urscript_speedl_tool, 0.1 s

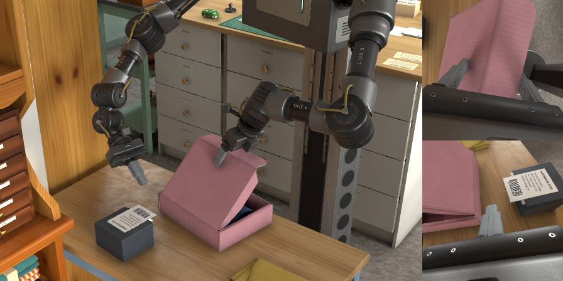R -199 989 1591, 51 61 -61, -73 -7 -68, 0. L 52 925 1614, -37 88 30, 73 7 68, 88. Base. Camera 1109, 0 47 88, 100 0 0

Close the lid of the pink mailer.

speedl(in_tool([0.000, 0.000, 0.000, 0.00, 0.00, 0.00]), a=5) # right
rq_move(254) # right
speedl(in_tool([-0.010, 0.006, 0.003, -0.05, 0.08, 0.07]), a=5) # left
rq_move(8) # left
set_base([0.000, 0.000, 0.00])
